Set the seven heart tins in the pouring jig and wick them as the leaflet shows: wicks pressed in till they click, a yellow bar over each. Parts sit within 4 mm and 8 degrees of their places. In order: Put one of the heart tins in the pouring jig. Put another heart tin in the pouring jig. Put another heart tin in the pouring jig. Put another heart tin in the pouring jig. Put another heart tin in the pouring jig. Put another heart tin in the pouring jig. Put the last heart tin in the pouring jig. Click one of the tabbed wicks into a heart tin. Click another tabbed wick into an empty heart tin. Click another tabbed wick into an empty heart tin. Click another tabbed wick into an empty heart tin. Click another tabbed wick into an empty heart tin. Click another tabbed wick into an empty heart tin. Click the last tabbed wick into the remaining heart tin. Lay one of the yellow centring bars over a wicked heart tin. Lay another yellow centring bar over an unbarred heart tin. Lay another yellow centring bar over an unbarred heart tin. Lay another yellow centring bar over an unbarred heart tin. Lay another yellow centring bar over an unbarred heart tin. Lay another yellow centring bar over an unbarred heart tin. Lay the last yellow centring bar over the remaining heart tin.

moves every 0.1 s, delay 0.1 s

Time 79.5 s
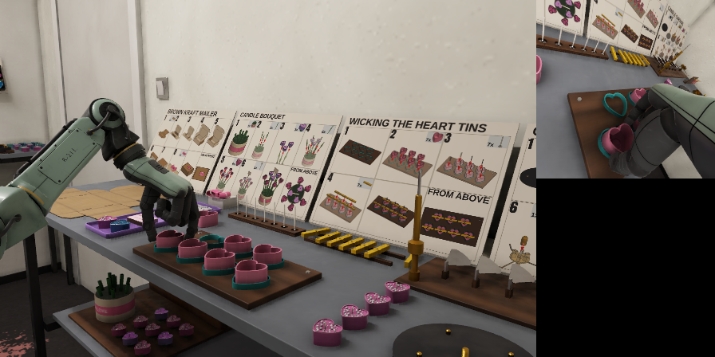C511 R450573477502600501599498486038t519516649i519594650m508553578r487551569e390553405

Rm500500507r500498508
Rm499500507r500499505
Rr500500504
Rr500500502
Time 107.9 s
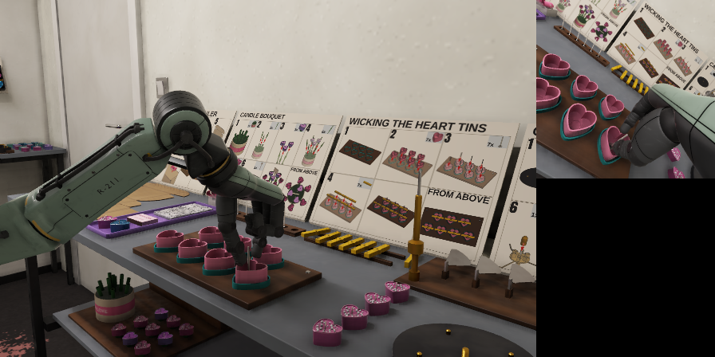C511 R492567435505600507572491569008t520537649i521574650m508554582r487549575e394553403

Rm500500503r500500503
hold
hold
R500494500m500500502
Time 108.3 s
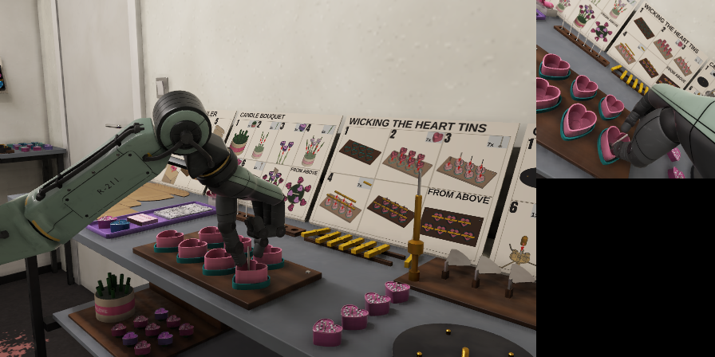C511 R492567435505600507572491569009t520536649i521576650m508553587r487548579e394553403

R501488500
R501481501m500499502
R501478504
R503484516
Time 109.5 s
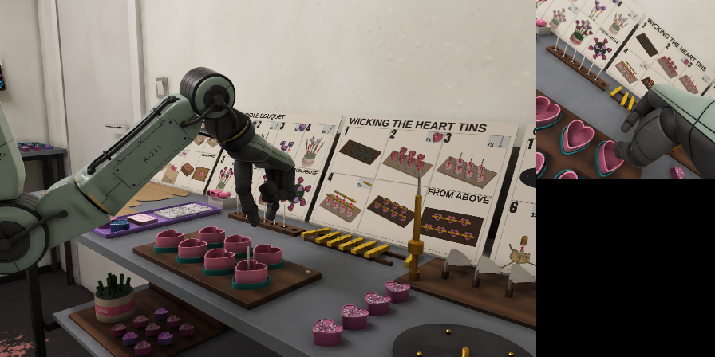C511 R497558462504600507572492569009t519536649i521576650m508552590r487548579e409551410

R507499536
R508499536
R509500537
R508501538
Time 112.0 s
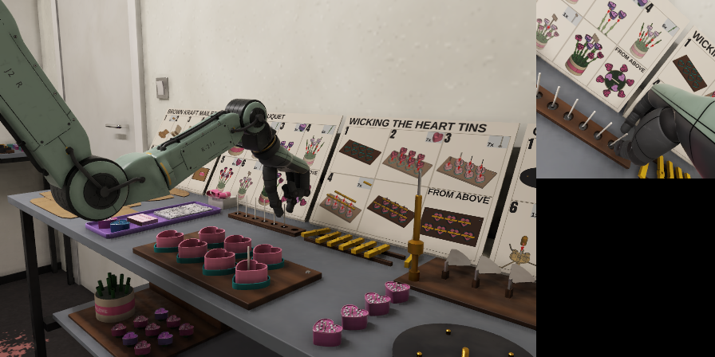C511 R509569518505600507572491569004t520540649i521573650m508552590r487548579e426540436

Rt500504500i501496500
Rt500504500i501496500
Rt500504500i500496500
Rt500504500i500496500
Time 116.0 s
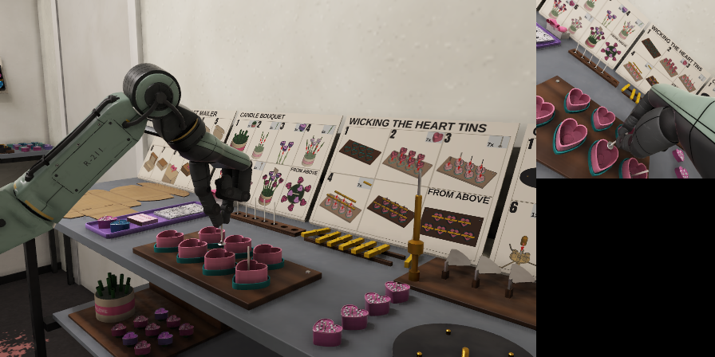C511 R478556451506600508572491569000t520548649i522565650m508553579r487550569e389553403

R500517498t502506498m500501499r500501500
R500514498499500500500
R500510499
R500508499
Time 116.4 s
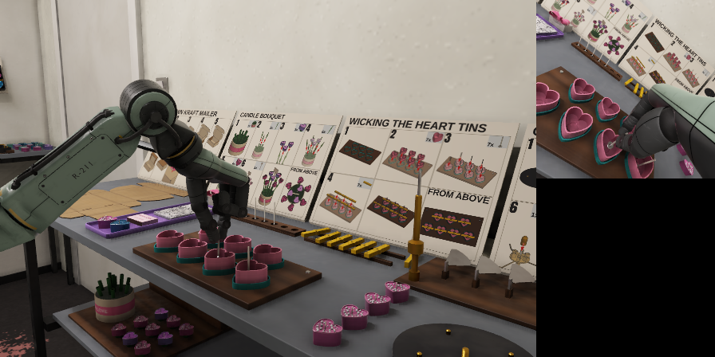C511 R477563449505600507572492569000t520548649i522565650m508554578r487550569e384553401

hold
hold
hold
R499501501
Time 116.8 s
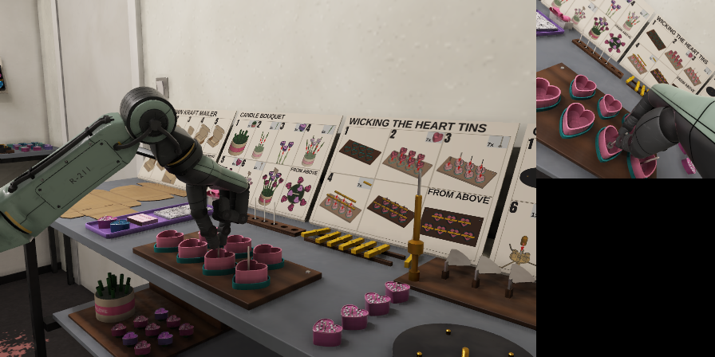C511 R477565448505600506572492569000t520548649i522565650m508554578r487551569e383552401

R499501502
R499501503
R500501502
R500502500
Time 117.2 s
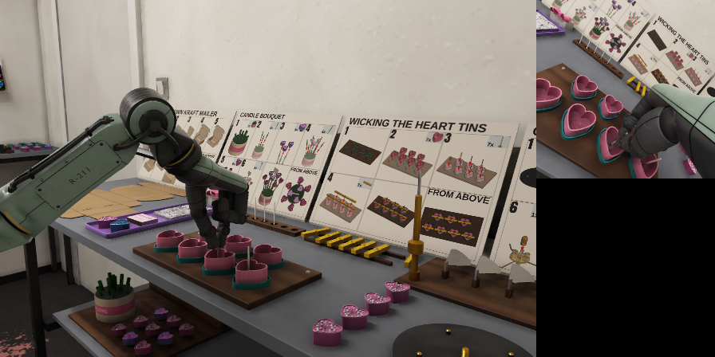C511 R477566449505600506572492569000t520548649i522565650m508554578r487551569e383552401

R500502500
R500502500
R500502500
hold
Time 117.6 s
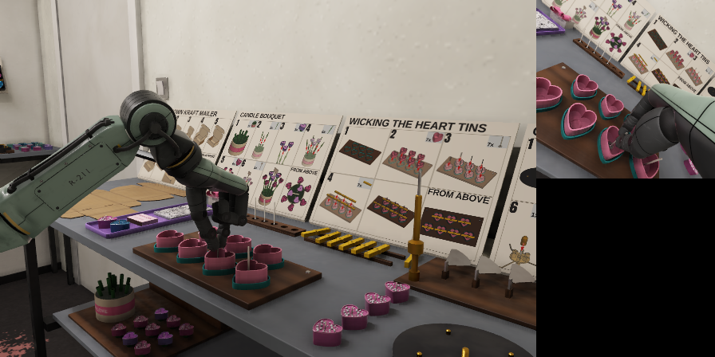C511 R477566449505600506572492569000t520548649i522565650m508554578r487551569e382552401

R500501500
hold
R500502500
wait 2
R501502500
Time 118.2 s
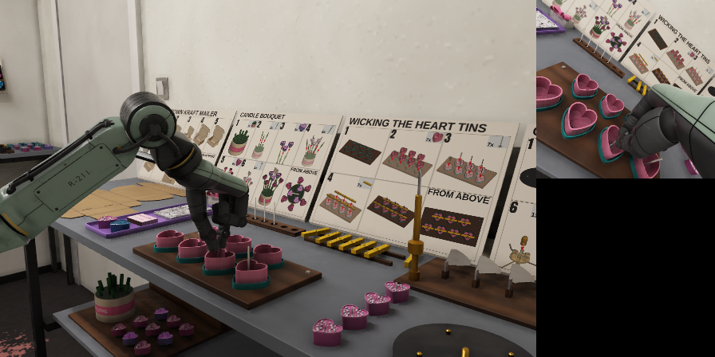C511 R477567449505600506572492569000t520548649i522565650m508554578r487551569e382552401

hold
R501502500
hold
R500502500
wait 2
R500501500
R500500500
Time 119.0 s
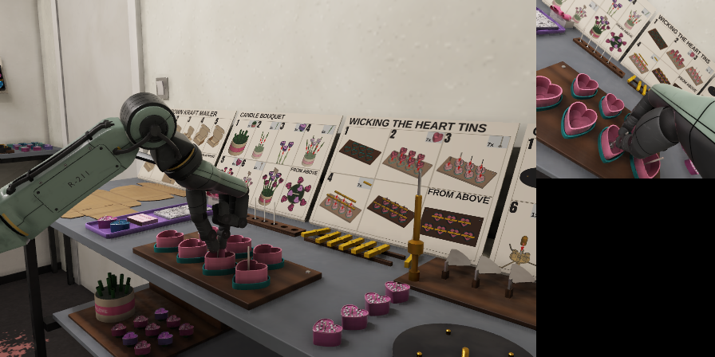C511 R477567449505600507572492569000t520548649i522565650m508554578r487551569e382552401

R500499500
R500498500
R500498500
hold
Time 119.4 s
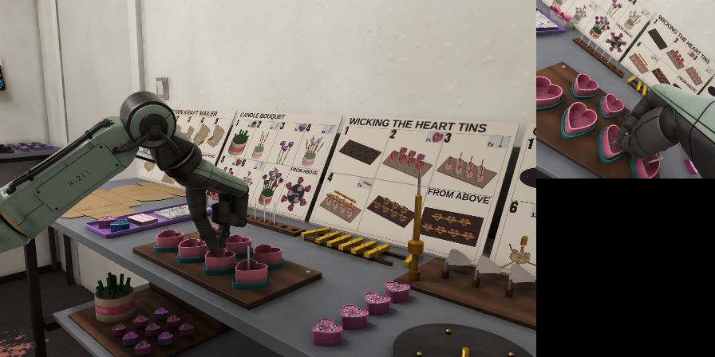C511 R477567449505600506572492569000t520548649i522565650m508554578r487551569e382552401

hold
hold
R500501500
hold
R500501500
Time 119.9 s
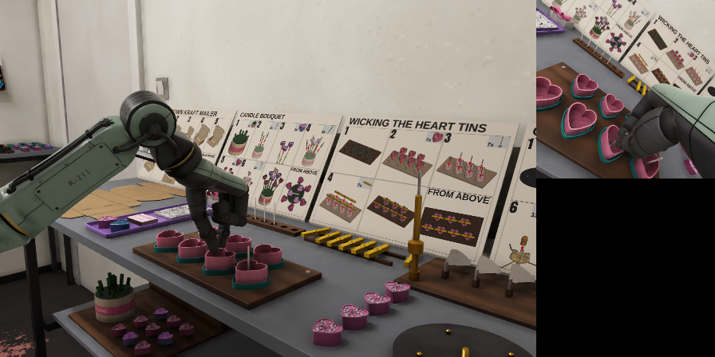C511 R477567449505600506572492569000t520548649i522565650m508554578r487551569e382552401

Rt501505499i500495499
Rt500502500i500498500
Rt500499500i500501500
hold
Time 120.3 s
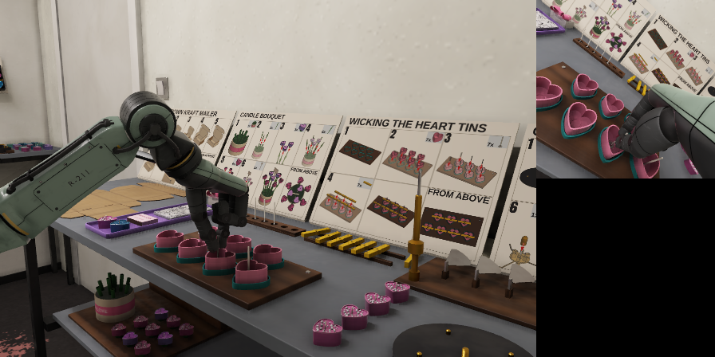C511 R477567449505600506572492569000t520547649i522566651m508554578r487551569e382552401

Rt500499499
Ri500501500
Rt501497500i500503500
Rt500493500i499507499m500500502r500499503
Rt500491500i499509499r500499506
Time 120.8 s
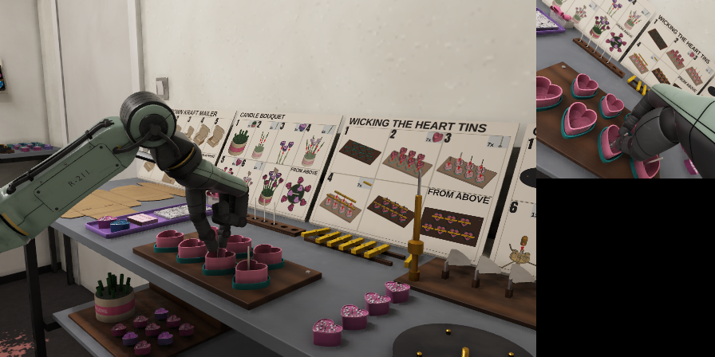C511 R477567449505600506572492569000t520545648i522567651m508554578r487551569e382552401

Ri499507500m500497506r500498507
Rm500499504r500499506
Rr500499504
Rm500500503r500500503
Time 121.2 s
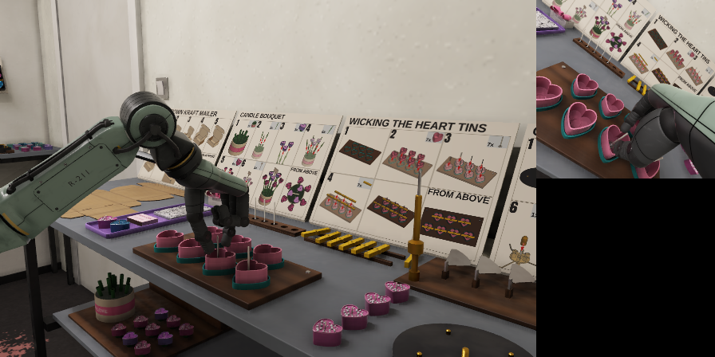C511 R477567449505600506572492569008t520537648i521576650m508552583r487549576e382552401

Rm500500503
hold
Rm500500503
hold
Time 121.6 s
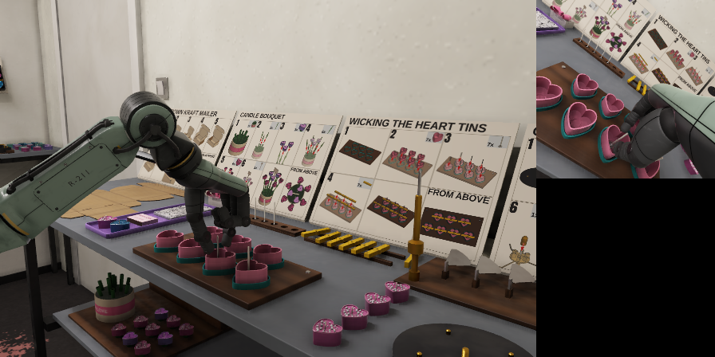C511 R477567449505600506572492569009t520536648i521576650m508552587r487549579e382552401

R500499500m500500503
R499494500
R498488500
R500482502
R502478506
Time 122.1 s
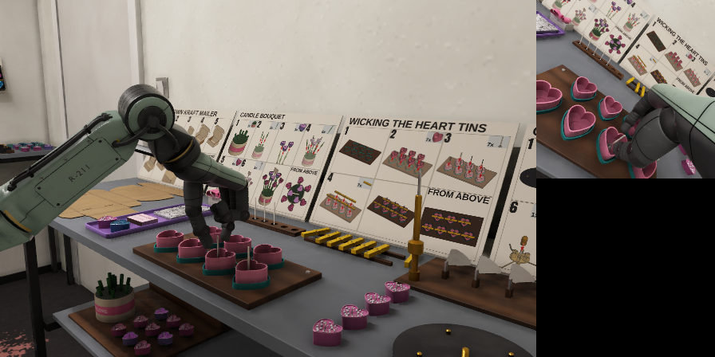C511 R476563449506600506572492569009t520536648i521576650m508552589r487549579e383552401

R508484517
R512493528
R514498535
R514499537
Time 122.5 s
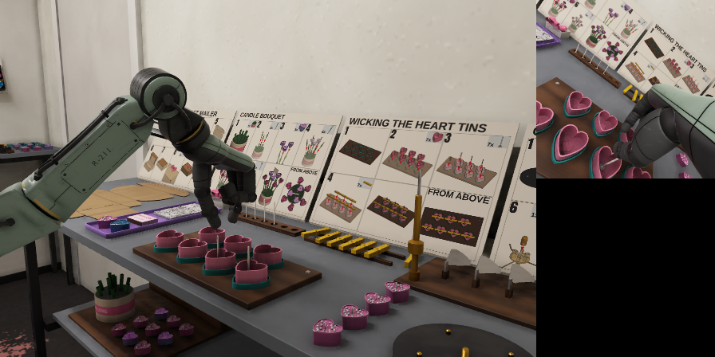C511 R480558458505600506572492569009t520536648i521576650m508552589r487549579e392553404

R513499537
R513499537
R513499538
R513498538
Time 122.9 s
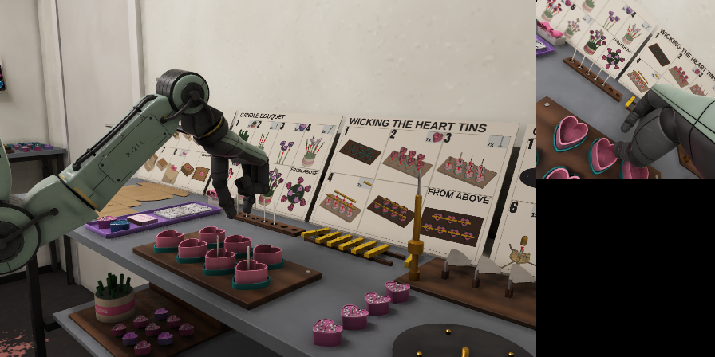C511 R486557475505600506572492569009t520536648i521576650m508552589r487549579e403551410

R513498537
R513499536
R513501535
R513501534
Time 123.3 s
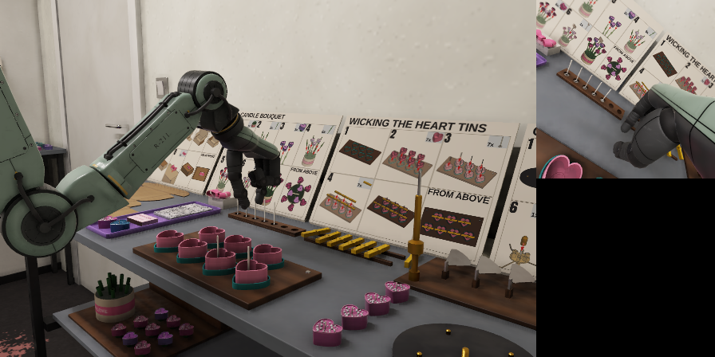C511 R492557491505600506572492569009t520536648i521576650m508552589r487549579e412549419

R513500535
R512500537
R512501538
R512502538
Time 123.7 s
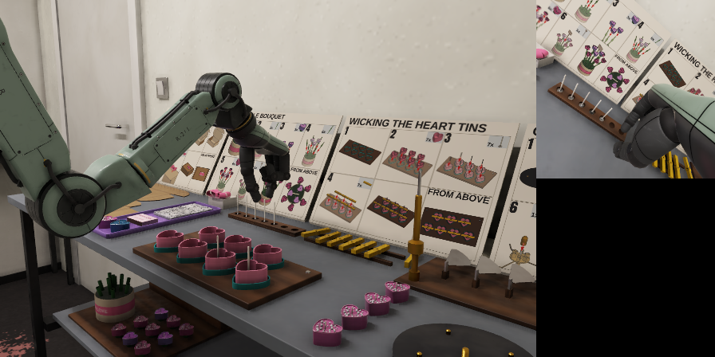C511 R497557507505600506572493569009t520536648i521576650m508552589r487549579e419545429

R511502536
R510503531
R508511521
R506519510
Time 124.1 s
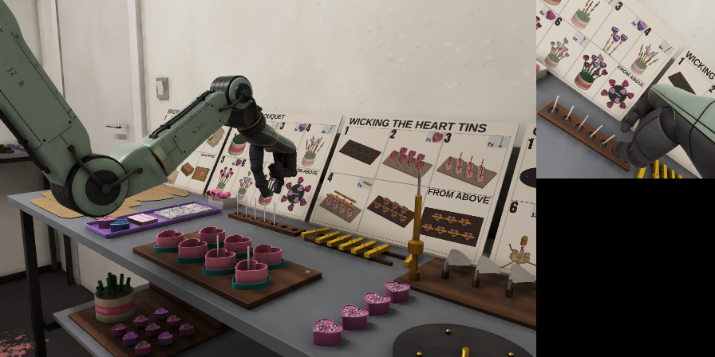C511 R502559522505600506572493569009t520536648i521576650m508552589r487549579e425539438

R504521503
R502519500
R501515499
R500510499
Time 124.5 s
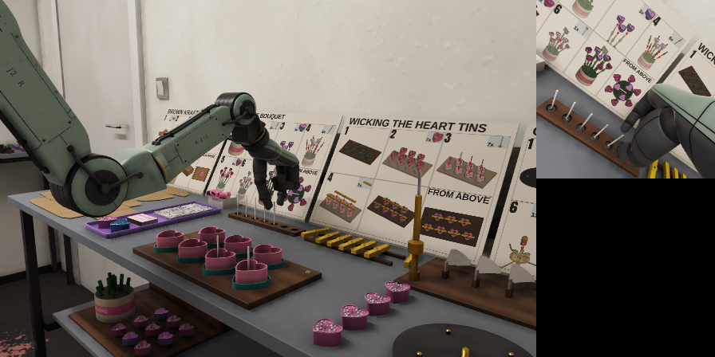C511 R504567524505600506572492569009t520536648i521576650m508552589r487549579e425539439

R500505499
R500502500
hold
hold
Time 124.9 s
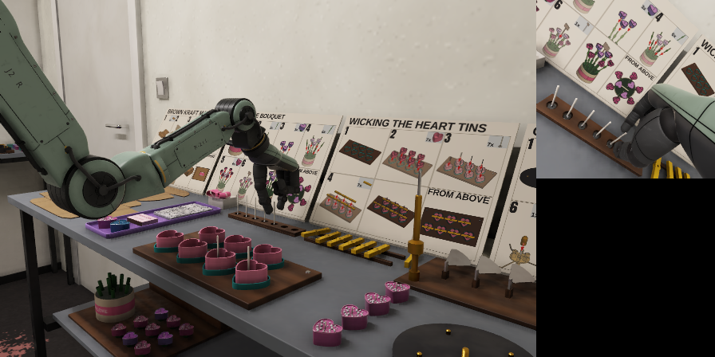C511 R504569524505600506572492569009t520536648i521576650m508552589r487549579e424540438

Rt500501500i500498500
R500500501t499504500i500495500
Ri500495500
Rt500504500i501494500
Rt500504500i501494500
Ri500494500
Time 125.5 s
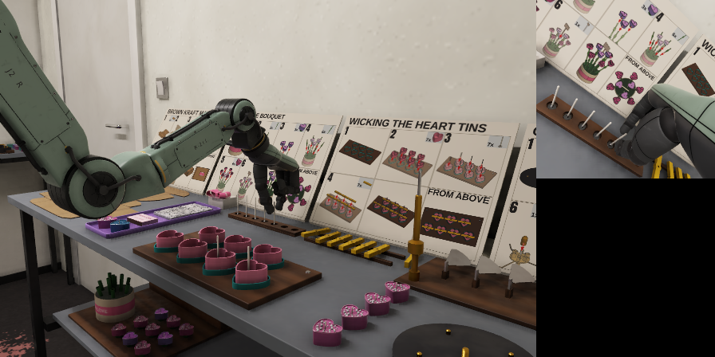C511 R504569524505600506572492569002t519540648i521571650m508552589r487549579e424540438

Rt500504500i500494500
Rt500504500i501495500
Rt500504500
Rt500499500
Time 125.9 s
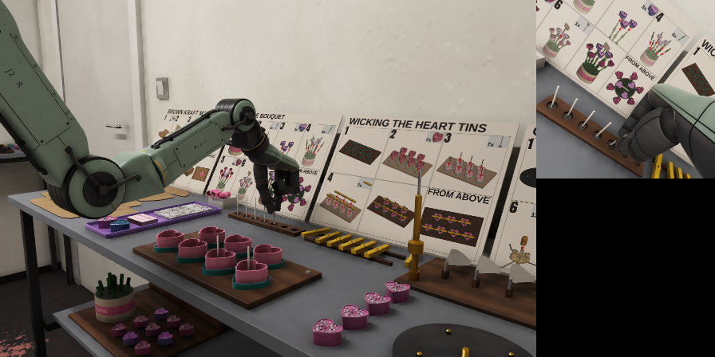C511 R504569524505600506572492569000t519544649i522565651m508552589r487549579e424540438

Rt501503499i501494498r500500499
Rt501506498i501492498m500500496r500500496
Rt501508498i501494498
Rt501510498m500500496r500500496
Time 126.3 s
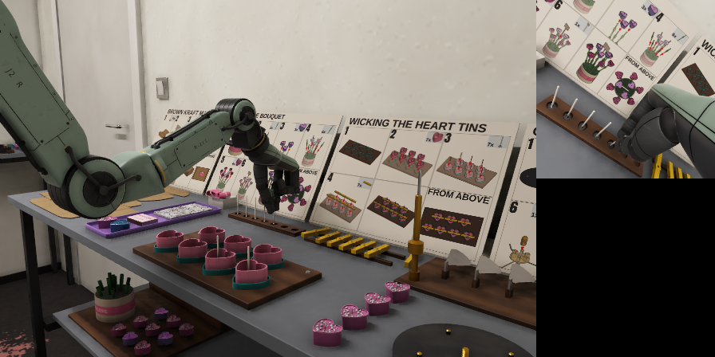C511 R504569524505600506572492569000t519543649i523561650m508552588r487549578e424540438

R500499500i501494498m500500496r500500497
R500495500t501508498m500500496r500500497
R501491500t501507498i501492498m500500496r500500497
R501487500
